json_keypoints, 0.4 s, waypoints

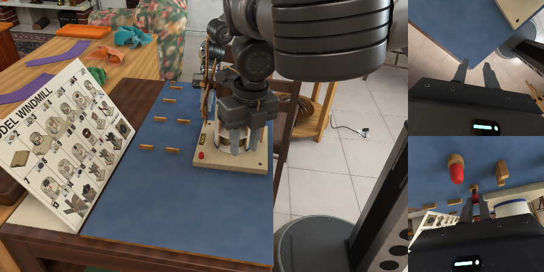R 583 -133 51, -1 67 -74, -100 -2 0, 15. L 429 283 233, 0 0 -100, -85 -53 0, 34. Base. Camera 426 811 661, 13 -78 -61, -98 -18 1
{"right": {"points": [584.4, -212.9, 140.1, 600.3, -132.2, 51.0, 565.7, -132.9, 50.9]}, "left": {"points": [429.6, 282.2, 352.7, 406.4, 268.4, 232.6, 452.6, 297.1, 232.7]}, "base": [0.0, 0.0, 0.000]}

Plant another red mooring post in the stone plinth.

{"right": {"points": [566.3, -162.9, 173.7, 573.6, -82.6, 84.3, 553.6, -83.1, 84.4]}, "left": {"points": [429.4, 282.0, 352.9, 406.1, 268.2, 232.8, 452.3, 296.8, 232.9]}}
